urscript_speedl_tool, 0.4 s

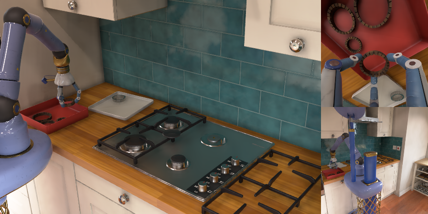R -469 806 1832, 0 100 0, 31 0 95, 64, tips 0 -40 146, 35 20 146, -35 19 146. Base. Camera 882, -1 42 91, 100 3 0

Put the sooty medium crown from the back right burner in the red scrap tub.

speedl(in_tool([0.081, -0.028, -0.003, -0.01, 0.00, 0.10]), a=5)
rq_move(166)
set_thumb([0.000, 0.000, 0.000])
set_index([0.004, -0.004, 0.001])
set_middle([0.001, 0.003, 0.000])
set_base([0.000, 0.000, 0.000])
